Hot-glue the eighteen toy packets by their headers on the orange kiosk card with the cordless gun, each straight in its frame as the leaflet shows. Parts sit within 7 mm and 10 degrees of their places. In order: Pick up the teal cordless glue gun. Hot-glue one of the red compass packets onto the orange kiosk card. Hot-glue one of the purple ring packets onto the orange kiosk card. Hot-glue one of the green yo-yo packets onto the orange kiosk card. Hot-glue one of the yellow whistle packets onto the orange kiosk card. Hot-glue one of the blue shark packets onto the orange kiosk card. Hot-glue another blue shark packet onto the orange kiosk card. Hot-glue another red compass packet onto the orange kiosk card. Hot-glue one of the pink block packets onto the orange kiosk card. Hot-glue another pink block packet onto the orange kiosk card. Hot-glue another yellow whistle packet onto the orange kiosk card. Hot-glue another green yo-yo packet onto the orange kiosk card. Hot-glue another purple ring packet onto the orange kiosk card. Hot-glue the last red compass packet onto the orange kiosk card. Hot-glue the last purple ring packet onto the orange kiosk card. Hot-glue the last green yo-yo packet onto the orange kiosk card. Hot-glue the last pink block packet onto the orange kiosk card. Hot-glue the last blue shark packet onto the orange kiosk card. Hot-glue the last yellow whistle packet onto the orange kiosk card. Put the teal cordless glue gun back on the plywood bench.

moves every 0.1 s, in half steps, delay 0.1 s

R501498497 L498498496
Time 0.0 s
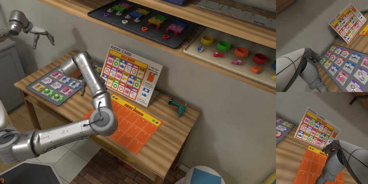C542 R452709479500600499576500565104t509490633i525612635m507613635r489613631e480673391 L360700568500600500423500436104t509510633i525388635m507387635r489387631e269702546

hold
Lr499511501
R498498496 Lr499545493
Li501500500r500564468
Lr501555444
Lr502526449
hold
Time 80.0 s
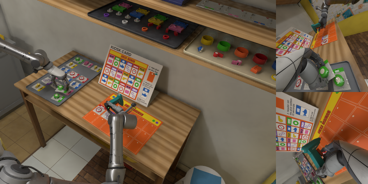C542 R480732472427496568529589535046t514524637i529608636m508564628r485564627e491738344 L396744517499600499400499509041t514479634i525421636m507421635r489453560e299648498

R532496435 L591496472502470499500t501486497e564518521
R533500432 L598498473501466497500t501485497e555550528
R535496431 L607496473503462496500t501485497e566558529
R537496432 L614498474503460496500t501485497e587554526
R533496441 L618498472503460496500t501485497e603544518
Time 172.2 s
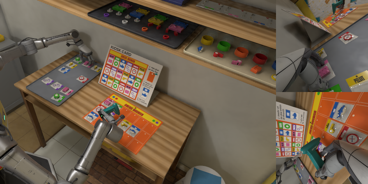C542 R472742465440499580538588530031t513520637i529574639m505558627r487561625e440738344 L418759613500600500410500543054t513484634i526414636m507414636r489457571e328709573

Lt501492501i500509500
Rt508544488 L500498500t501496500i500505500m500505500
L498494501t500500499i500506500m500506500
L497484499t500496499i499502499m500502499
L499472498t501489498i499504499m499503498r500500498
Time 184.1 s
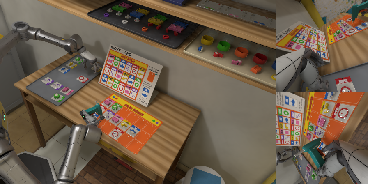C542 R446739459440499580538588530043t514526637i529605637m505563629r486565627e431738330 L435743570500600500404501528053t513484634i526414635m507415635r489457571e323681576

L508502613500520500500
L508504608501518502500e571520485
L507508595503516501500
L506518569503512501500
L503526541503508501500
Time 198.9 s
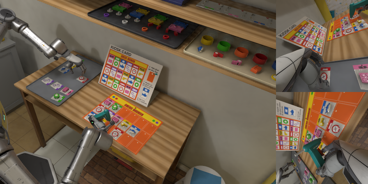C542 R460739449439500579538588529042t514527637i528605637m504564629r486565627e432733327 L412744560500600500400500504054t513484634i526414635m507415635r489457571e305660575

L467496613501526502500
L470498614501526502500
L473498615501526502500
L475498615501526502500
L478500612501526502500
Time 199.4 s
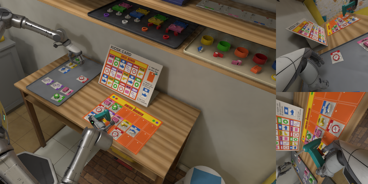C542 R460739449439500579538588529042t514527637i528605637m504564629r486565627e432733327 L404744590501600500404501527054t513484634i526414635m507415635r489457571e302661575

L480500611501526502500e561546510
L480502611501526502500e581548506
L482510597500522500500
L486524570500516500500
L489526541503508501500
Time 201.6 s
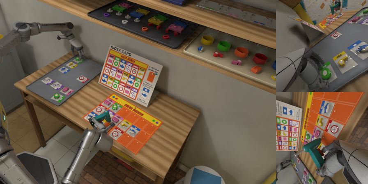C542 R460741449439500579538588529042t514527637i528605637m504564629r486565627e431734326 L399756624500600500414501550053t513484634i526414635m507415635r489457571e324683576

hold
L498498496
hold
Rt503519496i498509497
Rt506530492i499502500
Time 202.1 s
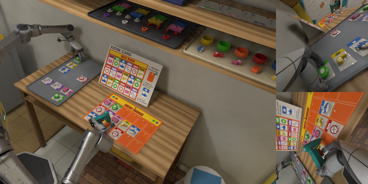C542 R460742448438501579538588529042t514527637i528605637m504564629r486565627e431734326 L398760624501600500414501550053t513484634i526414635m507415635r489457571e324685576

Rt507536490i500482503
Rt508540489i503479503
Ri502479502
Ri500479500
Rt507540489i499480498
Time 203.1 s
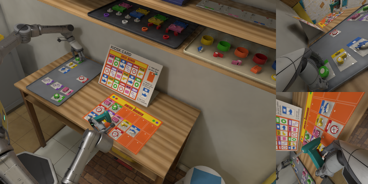C542 R460742449438501579539588529030t514523637i529577639m505561628r486563626e431734326 L398760624501600500414501550053t513484634i526414635m507415635r489457571e324685576

Rt505528493
Rt506534491 Lt500498500i500502500m500501500
Rt508544488 Lt501495500i500505500m500505500
Ri498490498 L498498496t501492500i500508500m500508500
Rt508544487 Lt501496500i500505500m500505500
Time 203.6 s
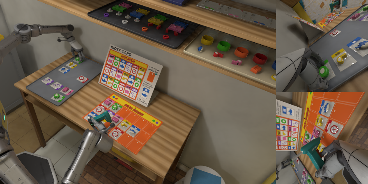C542 R460742449438501579539588529030t513520637i528573639m505558627r487561625e431734326 L398760624501600500414501550050t513482634i526416635m507416635r489457571e324685576

Rt508544487i498490498e502500504 L498494496t500501500i500505500m500501500e514496497
L496484497t500497500i499501500m500501500
L496472497t501490499i499503500m500504499r500500498
L496456497t501483497i499505499m500506498r500500497
L499440498t501485497r500500497
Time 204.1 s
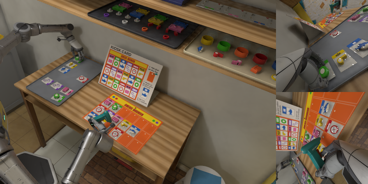C542 R460742449438501579538588529029t513521637i528574639m505559627r487561626e431734326 L398757624501600500414501550043t514480634i526420636m507420635r489457571e323683577

L499436498t501485497i499508498m499508498r500500497
L498444496t501486497m499509498r500500497
L499464498t501486497r500500497
Lt501485497r500499497
R497498499 Lt501485497m500507498r500499497
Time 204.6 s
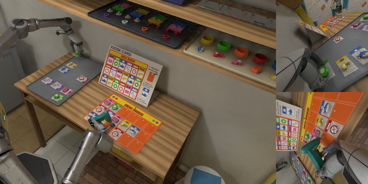C542 R460742448438501579539588529029t513521637i528574639m505559627r487561626e431734326 L398744624501600500414501550041t514479634i525421635m507421635r489456565e321676577

Lt501485497i500507499r500499497
Rt505527495i501508500 Lt501485497r500499497
Rt508542488i502520500 Lt500485497
Rt508543488i500521500 Lt500485497r500499499
Ri496521498 Lt500485497r500499499
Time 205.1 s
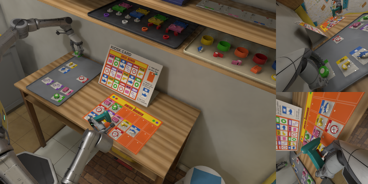C542 R460742449438501579539588529034t513521637i528583639m505559627r487562626e431734326 L398744624501600500414501550041t514479634i526421635m507421635r489455561e321677576

Rt508543487i496521496 Lt500485497
Rt508543486i500511498 Lt500485497
Rt508543486i503503500 Lt500485497
Rt508543485i503498500 Lt500485497
Lt500485497
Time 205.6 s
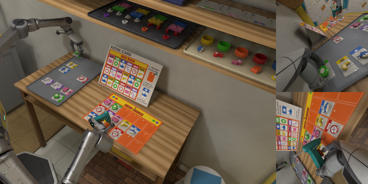C542 R460742449438501579539588529045t514525637i527608636m505563628r486564627e431734326 L398744624501600500414501550041t514479634i526421635m507421635r489454560e321677576

Lt500485497
Lt500485497
Lt500485497
Lt500485497
R499494498 L499496494t500485497
R499476498 L502496477500498500500t500485497
R502456495 L506496454500492500500t500485497e467474501
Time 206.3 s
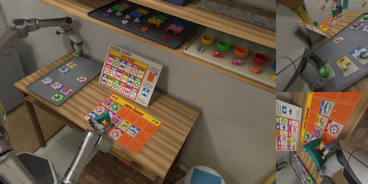C542 R460742449438501579538588529044t514526637i528607636m505563629r486565627e431734326 L398744624501600500414501550041t514479634i526421635m507421635r489454560e321676576

R512448476 L510496428500486500500t500485497
R530454453 L514494408500482500500t500485497
R546472436 L520496393500480500500t500485497
R554488430 L523496385500478500500t500485497e462458492
R555500427500500500500 L526498384499478498500t500485497e477454489
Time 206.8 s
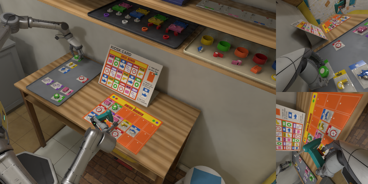C542 R466732441439501579539588529044t514526637i528607636m505563629r486565627e432727323 L402744606500600500408500539041t514479634i526421635m507421635r489454560e308668576

R553500426 L530496382499476498500t500485497e490458489
R550498426 L533496383499476498500t500485497e506462490
R547496425 L535496384499476498500t499485497
R547496425 L536498385499476498500t499485497
R547498429 L538502384497476499500t499485497
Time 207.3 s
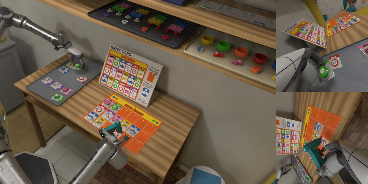C542 R479732422439501579538588529044t514526637i528607636m505563629r486565627e430723318 L410744577500600501402500519041t514479634i526421635m507421635r489454560e305656573

R541498444 L539502386499476498500t499485497
R530498458 L538504389499476498500t499485497
R515498477 L539500391499474498500t499485497
L541496390499474498500t499485497
L542496392499474498500t499485497e589524493
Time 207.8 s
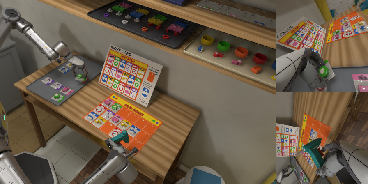C542 R488732408439501579538588529044t514526637i528607636m505563629r486565627e431721317 L419744547499600500400499498041t514479634i526421635m507421635r489454560e316660574

L543498391499474498500t499485497e602518484
L547498393499474498500t499485497e613514475
L551498396499474498500t499485497e619514465
L553496397499474498500t499485497e622512454
L552498398500474500500t499485497e623508442
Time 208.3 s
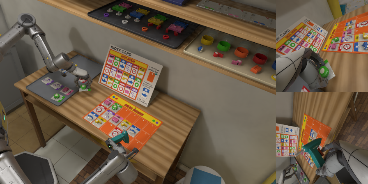C542 R488732408439501579538588529044t514526637i528607636m505563629r486565627e431720317 L431744520500600500403500475041t514479634i526421635m507421635r489454560e341664569

L554496399502474499500t499485497e625506428
L554498399502474499500t499485497e619506420
L556500402500472500500t499485497e612508412
L557500404500472500500t499485497e604508405
L561498404502472499500t499485497e598510397
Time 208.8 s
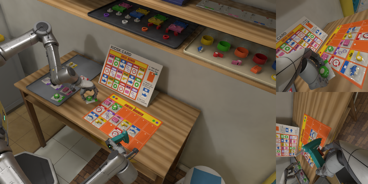C542 R488733408439501579538588529044t514526637i528607636m505563629r486565627e431721317 L446744494500600500412500452041t514479634i526421635m507421635r489454560e371666551

L564498405502472499500t499485497e590514390
L569498405501472497500t499485497e582516383
L569496407501472497500t499485497e571518379
L571496410499472498500t499485497e562522375
L571500415499472498500t499485497e553526370
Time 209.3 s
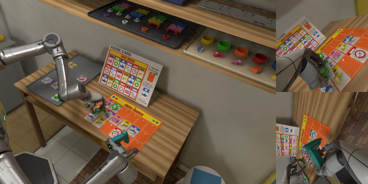C542 R488733408439501579538588529044t514526637i528607636m505563629r486565627e431720317 L463744469500600500427500432041t514479634i526421635m507421635r489454560e393669522

L562524428501476497500t499485497e543542377
L548550444501482497500t499485497e531556397
L527562469501490497500t499485497e515552436
L511556490t498485497
L499532503t498485497
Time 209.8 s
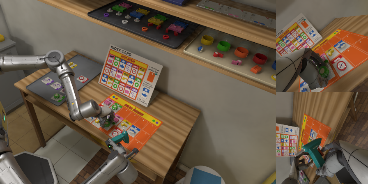C542 R488733408439501579538588529044t514526637i528607636m505563629r486565627e431721317 L477752452499600500441500419041t514479634i526421635m507421635r489454560e402679495

L498510505t498485497
L496500502499500498500t498485497
Lt498485497
Lt498485497
Lt498485497
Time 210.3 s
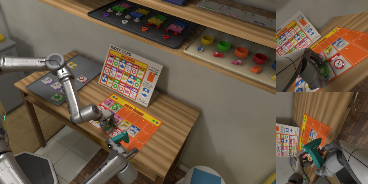C542 R488732408439501579538588529044t514526637i528607636m505563629r486565627e431721317 L477757452500600500441500419041t514479634i526421635m507421635r489454560e402682494

R496496502 L497496504t498485497
R495496503 L496496506t498485497
Lt498485497
Lt498485497
Lt498485497
Lt498485497
L495500503t498485497
L491506505500498500500t498485497
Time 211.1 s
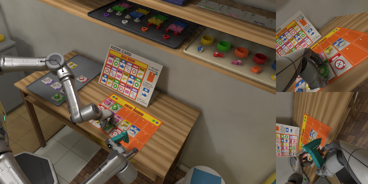C542 R488732409439501579538588529044t514526637i528607636m505563629r486565627e431721317 L477757453500600500441500419041t514479634i526421635m507421635r489454560e402681495

L489512505500496500500t498485497
L492512502t498485497
L496510500t498485497
L497506499t498485497
L496504502t498485497
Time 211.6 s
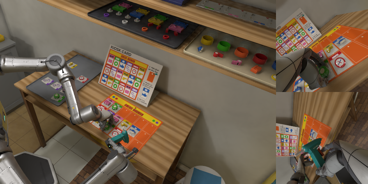C542 R488732409439501579538588529044t514526637i528607636m505563629r486565627e431721317 L476760453500600500443500418041t514479634i526421635m507421635r489454560e402683496

Lt498485497
Lt498485497m500507499
Lt498485497
Lt498485497
Lt499492499i500504500m500504499
L497502499t500499500i500501500m500501500
Lt500501500i500499500m500499500
L496502500
L496500500t500501500i500499500m500499500
L496498500i500498500m500498500
L496490500t499504500i500495500m500495500
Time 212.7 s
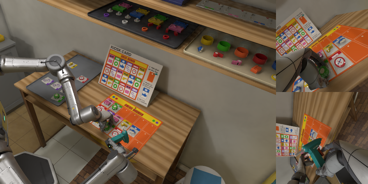C542 R488732409439501579538588529044t514526637i528607636m505563629r486565627e431721317 L476760453500600501443501418045t513481634i526419635m507419635r489454560e402684495

L496474500i500494500m500495500
R491494509 L495452503500502500500i500496500r500501503
R480494528 L491432509500504500500t500501500i500499500r500501506e496454513
R468492548 L478428522500512500500r500501506
R457492566 L459440543500524500500r500501506
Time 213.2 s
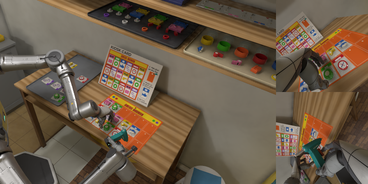C542 R486732412438501579538588529044t514526637i528607636m505563629r486565627e431721317 L475750454500600500441501419054t513484634i526414635m507414635r489455564e401678498

R450492579 L444464562500534500500i499500500r500501505
R448494582 L439482569498538501500r500501504
R446494579502502499500 L438496567499538503500r500501503
R447492576 L440500564499538503500e447486599
R445492577 L439500562500540500500e440486595
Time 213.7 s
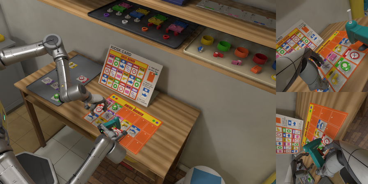C542 R474731432439501579539588529044t514526637i528607636m505564629r486565627e432724320 L462744469501600500420501441054t513484634i525414635m507414635r489457571e392669523

R448490580 L439498565500540500500
R448492580e519524542 L438500567499538503500
R449492577 L438500567499538503500
R448492575500502500500 L439500566498538501500
R448490575 L439500566498538501500e411500576
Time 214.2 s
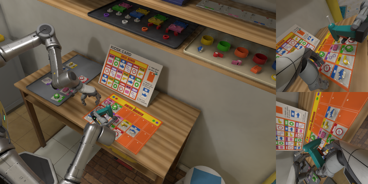C542 R462730452439501579539588529044t514526637i528607636m505564629r486565627e436728328 L447744486501600500404501472054t513484634i525414635m507414635r489457571e375666547

R454492568 L439500569498538501500e406492567
R462494557 L438498567500538500500
R474496538 L439498566500538500500
R487496518 L439500566499538503500
L438500567498538501500
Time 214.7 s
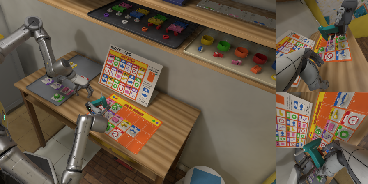C542 R453729466440501580539588529044t514526637i528607636m505564629r486565627e440732338 L432744503501600500400501505054t513484634i525414635m507414635r489457571e351665565

L438500567498538501500e405468525
R497498499 L439500569500540500500e413458515
L443498569501540502500e428448503
R497498499 L447498567499538503500e443440493
L449500564499534503500
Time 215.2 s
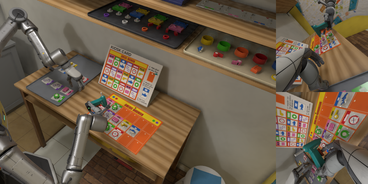C542 R453728467440501580539588529044t514526637i528607636m505564629r486565627e440732339 L417744520501600500408501540054t513484634i525414635m507414635r489457571e326657572

L455500554500528500500e474446484
L464498540500522500500e484470490
L475498526501516502500e493484495
hold
hold
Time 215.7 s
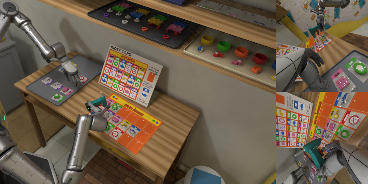C542 R453728467440501580539588529044t514526637i528607636m505564629r486565627e440732339 L408744531501600499418502558054t513484634i525414635m507414635r489457571e317647570

L499500498501500502500
hold
L497498499
hold
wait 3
R499498498 L498500496
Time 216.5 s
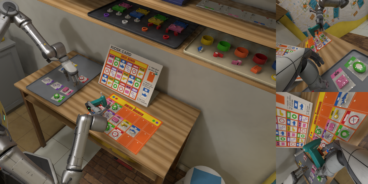C542 R453728467440501580539588529044t514526637i528607636m505564629r486565627e440732339 L408744531500600500419500558054t513484634i525414635m507414635r489457571e317646569

L499500494
hold
hold
hold
B501498501
B506491505
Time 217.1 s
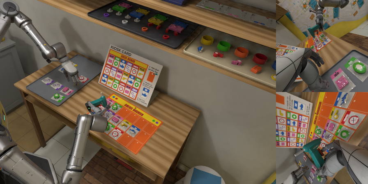C542 R453729466440501580539588529044t514526637i528607636m505564629r486565627e440732338 L409744530500600500419500558054t513484634i525414635m507414635r489457571e318646569

B514480511
B522469518
B528459523
B533452527
B536448530
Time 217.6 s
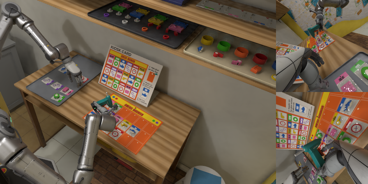C542 R464729467436501577537588530044t514526637i528607636m505564629r486565627e457732339 L416744529500600500416501554054t513484634i525414635m507414635r489457571e324646563

B538446531
R497498499 B537446530
B535449529
B531455526
B526463521
